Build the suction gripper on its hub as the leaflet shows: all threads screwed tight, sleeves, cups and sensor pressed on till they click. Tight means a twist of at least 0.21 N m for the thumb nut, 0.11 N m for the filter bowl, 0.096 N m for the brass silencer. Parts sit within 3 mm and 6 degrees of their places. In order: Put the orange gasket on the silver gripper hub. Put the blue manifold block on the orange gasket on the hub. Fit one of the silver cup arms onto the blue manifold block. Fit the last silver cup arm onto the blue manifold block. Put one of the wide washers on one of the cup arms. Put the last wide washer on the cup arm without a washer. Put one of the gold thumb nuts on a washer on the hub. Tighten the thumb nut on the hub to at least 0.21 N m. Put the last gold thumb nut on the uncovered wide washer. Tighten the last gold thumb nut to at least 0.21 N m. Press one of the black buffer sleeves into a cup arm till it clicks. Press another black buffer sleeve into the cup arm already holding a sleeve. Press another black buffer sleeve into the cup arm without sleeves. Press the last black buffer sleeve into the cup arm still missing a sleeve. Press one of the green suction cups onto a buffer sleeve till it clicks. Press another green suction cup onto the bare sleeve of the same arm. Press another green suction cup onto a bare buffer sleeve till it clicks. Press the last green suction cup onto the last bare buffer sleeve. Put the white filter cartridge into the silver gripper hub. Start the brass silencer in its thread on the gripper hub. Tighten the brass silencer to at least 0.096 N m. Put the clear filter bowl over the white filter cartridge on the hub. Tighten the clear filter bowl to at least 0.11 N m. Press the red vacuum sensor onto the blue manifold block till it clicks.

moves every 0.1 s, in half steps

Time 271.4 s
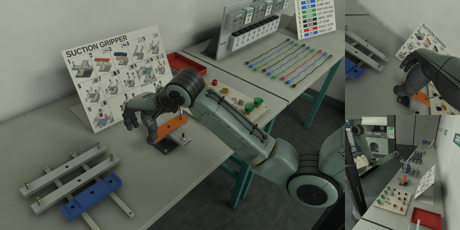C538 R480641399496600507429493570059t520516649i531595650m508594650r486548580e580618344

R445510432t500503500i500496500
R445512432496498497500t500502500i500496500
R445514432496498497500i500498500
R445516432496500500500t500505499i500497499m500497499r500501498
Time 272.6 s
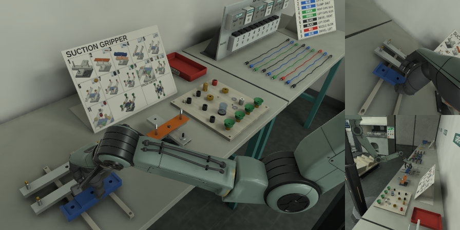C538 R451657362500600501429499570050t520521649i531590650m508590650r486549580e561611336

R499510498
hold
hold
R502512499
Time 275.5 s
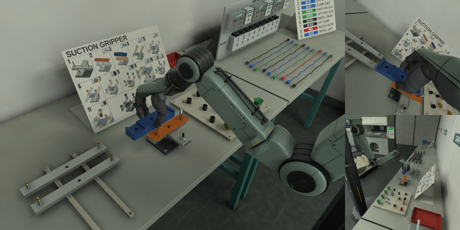C538 R490635412499600499428500569034t519528649i531582650m508582650r486552567e579616351

R558498574
R548506560
R536512546
R521516527
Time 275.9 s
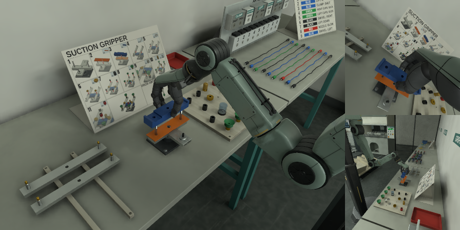C538 R501636426499600499428500569034t519528649i531582650m508582650r486552567e582616355

R511514512
R505510504
R500504500
R499500498
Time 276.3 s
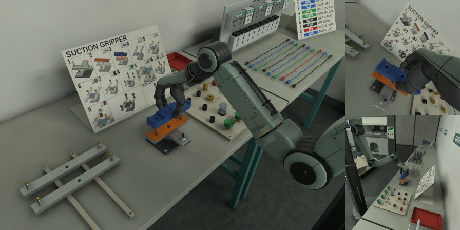C538 R502639427500600499428500569034t519528649i531582650m508582650r486552567e583617355

hold
hold
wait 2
R501502502499502498500
R501506502
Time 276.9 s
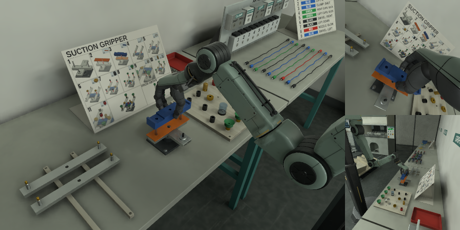C538 R502640427500600499428501570034t519528649i531582650m508582650r486552567e583617355

R500512500
R500520500502500499500
R500530500
R501538497
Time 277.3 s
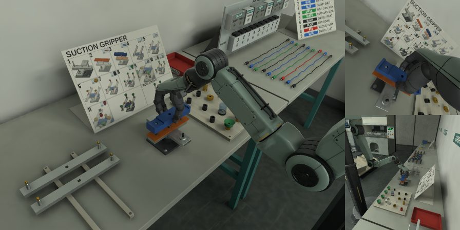C538 R502645428501600500429500570034t519528649i530581650m508582650r486552567e584617354

R502538499
R502544499
R501538497
hold
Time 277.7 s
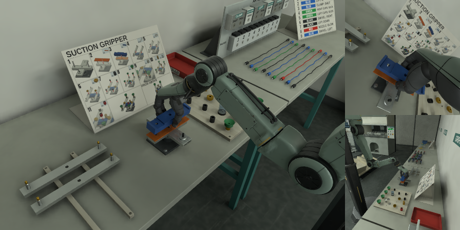C538 R502649428500600500429500570033t520529649i530580650m509581649r486552567e585617353

hold
Rt502521494i500490498
hold
R497496504i499490498
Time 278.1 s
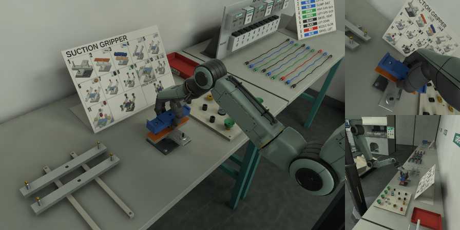C538 R502652427501600500429501570021t520535648i531576649m508574647r486552567e586618352

R497498504t501515496i499492498
Rt500505499i499498499m500499500
R498500501t500501500i500500499
Rt500501500i500501500m500501500
R498502501i500499500m500500499
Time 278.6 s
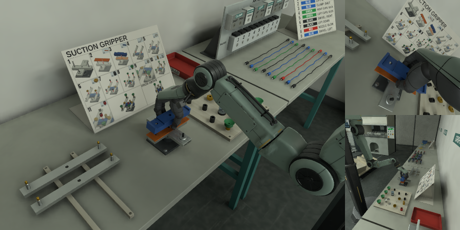C538 R502652427501600500429501570024t520533648i531578649m508575648r486552567e586618352

R499504503t500501499i500499500
R501504502t500500499i500502500m500502500
R500504500t500499499i500503500m500504500
R500504500t500500499i500502500m500503500
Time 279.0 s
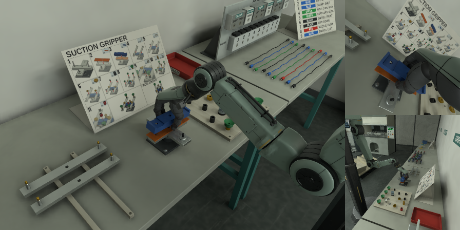C538 R502653427501600500429501570028t520531648i531579649m508577647r486552567e586618352

R500504500t500498500i500503500m500503500
R500504500t500498500
R500502500
Rt500499500i500503500m500502501r500500501
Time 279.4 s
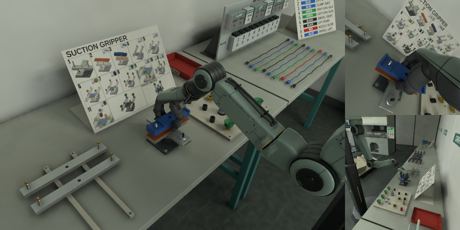C538 R502654427501600500429501570032t520529648i531582649m508579647r486552567e586618352

R500502500t499496500i500504500m500507502r500498506
Rt499496501i500504501m500509503
Rt499494501i500505501m500514503r500499506
Rm500513503r500499506
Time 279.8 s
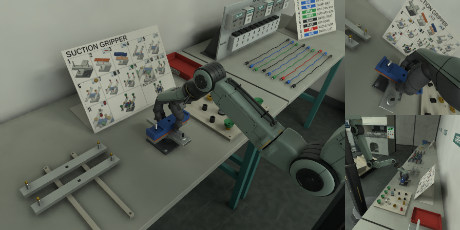C538 R502654427501600500429501570046t519523648i531587650m508590650r486550574e586618352

Rt500499501m500505501r500499506
Rt500501500m500498500r500499505
Rm500496499
hold
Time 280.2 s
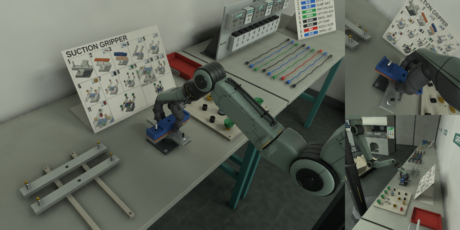C538 R502654427501600500429501570047t519523649i531588650m508590650r487549579e586618352

hold
R499480498
R494458494t500501500i500498500m500498500
R479440482i500499500m500499500
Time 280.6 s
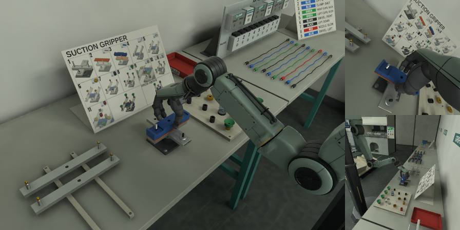C538 R501648426501600500429500570045t519524649i531587650m508588650r487549579e586618352

R460434467t500506499i500496499m500497499r500500499
R440446451t500501500i500499500m500499500r500500501
R426466438t500502500i500498500m500499500r500499500
R420486432t501509498i499495499m500496499r500500498
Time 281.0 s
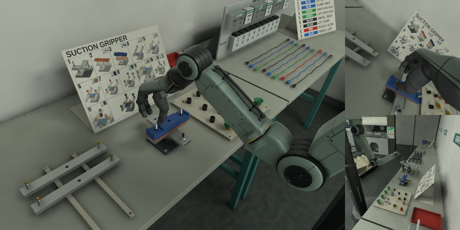C538 R487638415501600500429500570040t519527648i531585650m508587649r487548580e578615353

R418498431t500501500i500499500m500500501r501500500
R418506432t500498500i500501500m500500501r500500501
R418512432m500501501
R420522432t500497501i500502500
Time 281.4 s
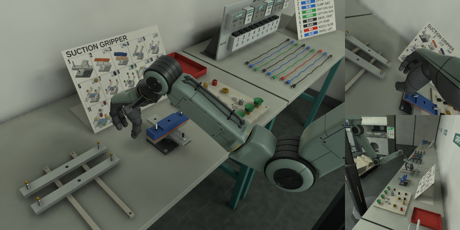C538 R469640400501600500429501570039t519527648i531585650m508586650r487548580e568613350

R421526433
R422530435
R425534436
R426540438
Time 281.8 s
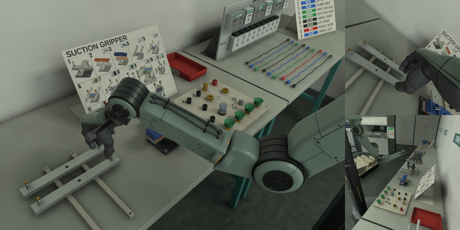C538 R452647385502600500429501570040t520526649i531586650m508586650r487548580e558608346

R429546440500500504500
R439552449
R452552457
R471540475
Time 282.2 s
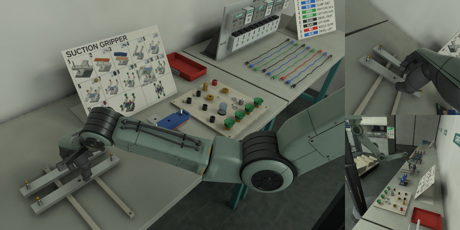C538 R439658374501600500429501570040t520526649i531586650m508586650r487548580e549603342

R488528490
R497518499
R501508502
R501502502
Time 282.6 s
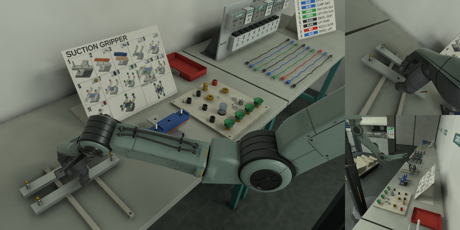C538 R438661374500600500429500570040t520526649i531586650m508586650r487548580e548603341

hold
hold
R500510500500498500500
R501518502
R501520502
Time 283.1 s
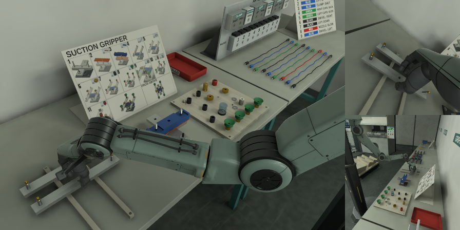C538 R438663374500600500428500569040t520526649i531586650m508586650r487548580e548603342

R500518500t500503500i500499500m500498500
R500512500t500506500i500496500m500494500
Rt500509500i500492500m500491500
Rt500511500i500490500m500489500
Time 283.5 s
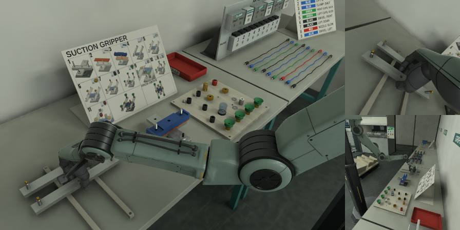C538 R438666374500600500428500569031t520532649i531582650m508581650r487548580e548603342

Rt500505500i500491500m500494500
Rt500502499i500501500m500498499
Rt501509497i499498499m500495497r500500498
R502498499t501518495i499495498m500492496r500500496
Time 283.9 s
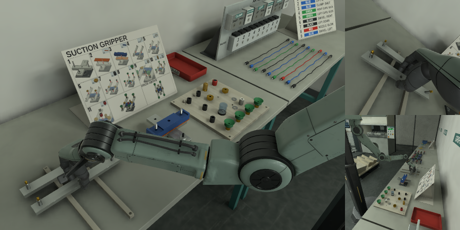C538 R438666374500600500428500569027t520533649i531579650m508578650r487548580e548603342

R503482501t502522493i499491497m499490495
R506460506502496499500m499489496r500500496
R518442517500486500500i499490497r500500497
R534434529500478500500t501520494r500500497
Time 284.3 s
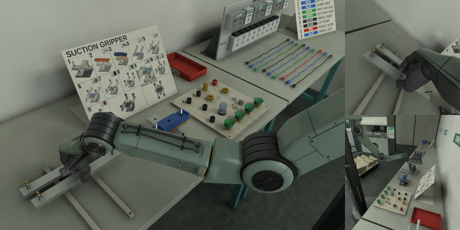C538 R440659376500600500425500566024t520535648i531579650m508578650r487548575e551604342

R545442537500472500500r500501497
R547456541500466500500
R548466543499464498500r500501497
R549470544499466498500
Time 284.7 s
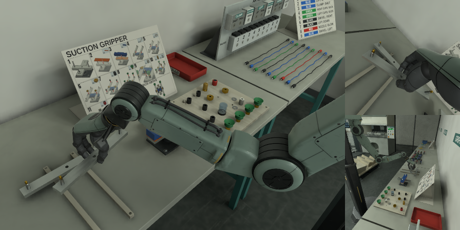C538 R451649385500600501411500546024t520535648i531578650m508578650r487549571e560609347

R549472544498466501500r500501497
R550476543498466501500
R553478544499464498500
R551478545499464498500m499488495r500502499
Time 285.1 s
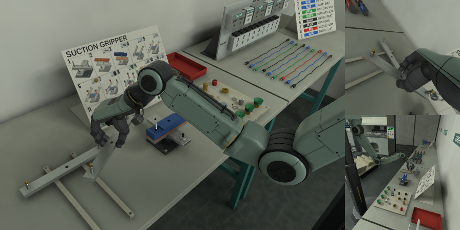C538 R460644393499600500403499525024t520535648i531578650m508578650r487550569e566611353

R550480546500466500500
R552484547500466500500
R552484547499466498500
R552484547499466498500
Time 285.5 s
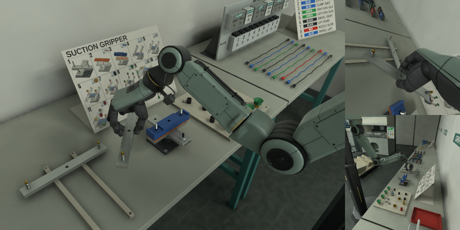C538 R473640404500600501400500495024t520535648i531578650m508578650r486552568e569610361

R552486547499464498500
R552488547499464498500
R552488547499466498500
R554490546499466498500
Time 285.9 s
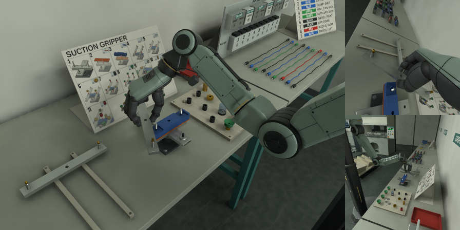C538 R485638414500600500405500469024t520535648i531578650m508578650r486552568e570607370

R552490547499466498500
R552492547499466498500
R552494547500466500500
R554494546499466498500
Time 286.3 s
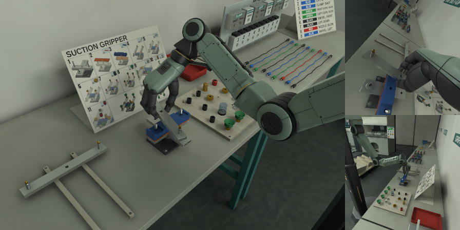C538 R496637424499600501416500445024t520535648i531578650m508578650r486552568e570602380

R557496547499468498500
R558500549499474498500
R551504545499482498500
R542506536500490500500
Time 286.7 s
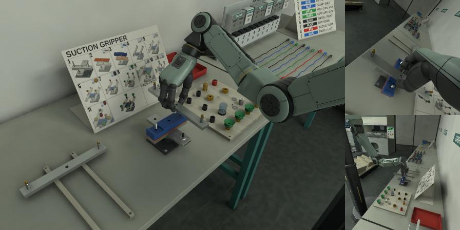C538 R509637435500600500429500429024t520535648i531578650m508578650r486552568e572597389

R527508522502496499500
R513510511t500520494m500489496
R504510503
R500508500
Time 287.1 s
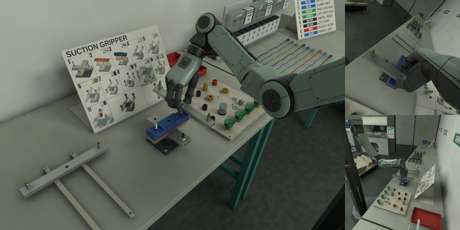C538 R512640438500600500430500428024t520535648i531578650m508578650r486552568e573596390

R500504500
hold
R502500499
hold
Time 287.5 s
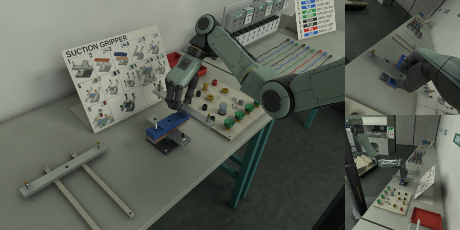C538 R513641438500600500430500428024t520535648i531578650m508578650r486552568e573596390

hold
hold
R500500500498498501500
R498500501496498502500
R500500500
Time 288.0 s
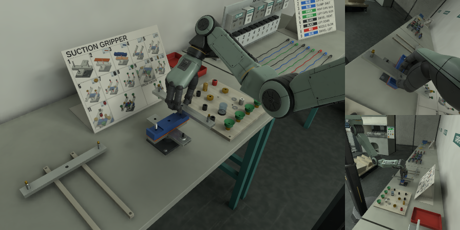C538 R512641438500600499431499428024t520535648i531578650m508578650r486552568e573595391

R500502500498500501500
hold
R500502500
R501504497
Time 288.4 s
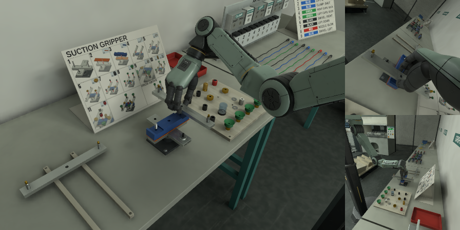C538 R512642438499600498431498428024t520535648i531578650m508578650r486552568e573595391

R501506497
hold
hold
hold
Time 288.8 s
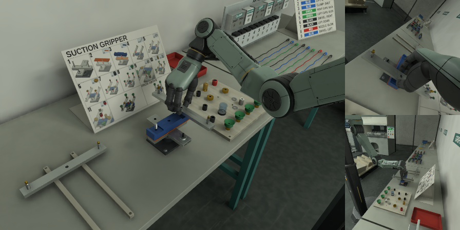C538 R512643438499600498431498428024t520535648i531578650m508578650r486552568e573596391

R500502500t500516496i499492498m500490496
R501510502t500513497i499493498m500491497
R501512502t500512497i499494498m500492497
R500510500t500511498i499495499m499493498
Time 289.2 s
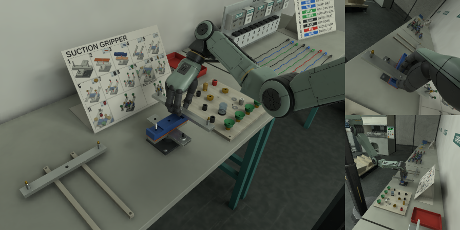C538 R512646438499600498431498428025t519534649i530578649m509578650r486552568e573596391

R502506499t500511498
Rt500510498i500496499m499494498
hold
Rt500509498
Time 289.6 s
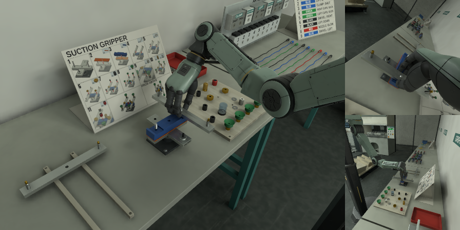C538 R512646438499600498431498428026t519533649i531578650m508578650r486552568e573596391

hold
Ri499497499
R500500500t500507498m500496498
Rt500502500i500499500m500499500
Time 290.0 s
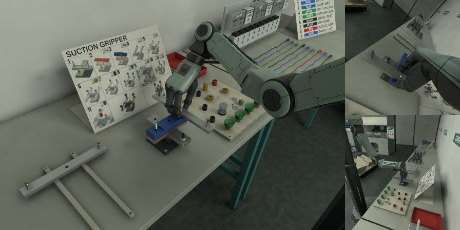C538 R512646438499600498431498428026t519533649i530578650m508578650r486552568e573596391

Rt500499500i501500500m500501500
Ri500501500
Ri500501500m500501500
Rt500498500i500502500m500502500
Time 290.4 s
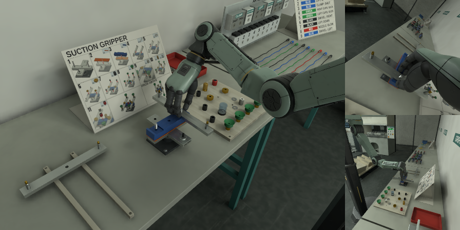C538 R512646438499600498431498428028t519532649i531579650m508579650r486552568e573596391

Rt500496500i500503500m500503500
Rt500495500i500505500m500506500r500498503
Rt500497500i500503500m500504500r500499506
Rr500499506
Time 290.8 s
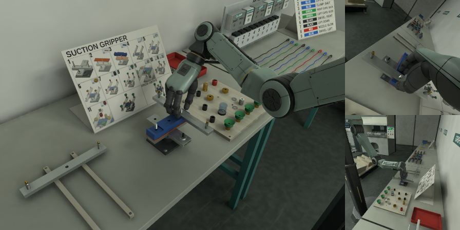C538 R512646438499600498431498428037t519528649i531584650m508584650r487551572e573596391

R499496498r500499507
R495480496t500501500r500498505
R488464490500504500500t500500499i500501500r500498505
R464458479500514500500t500499499i500502500m500502499
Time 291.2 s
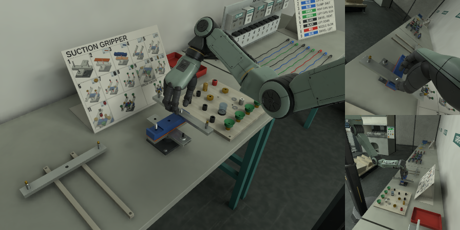C538 R510641437499600498429498430037t519528649i531584650m508584650r487548579e573596390

R440462464500524500500m500502500
R432474457500530500500
R433488456500534500500
R435494460500536500500
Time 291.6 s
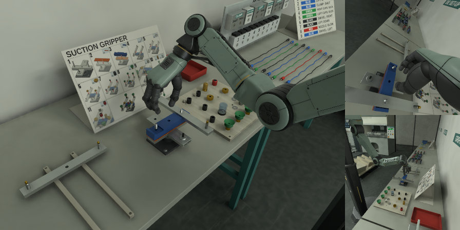C538 R495636428500600499414499448040t519527648i531586650m508586650r487548579e570599383

R436498461500536500500
R436502461501536502500
R436506461501536502500
R436506461501536502500
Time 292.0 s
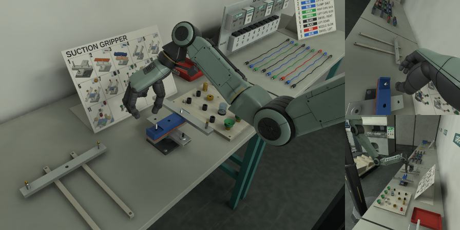C538 R481636420500600499404499474040t519527648i531586650m508586650r487548579e567603375

R435510460501538502500
R436510461501538502500
R436512461500536500500
R436514461502536499500
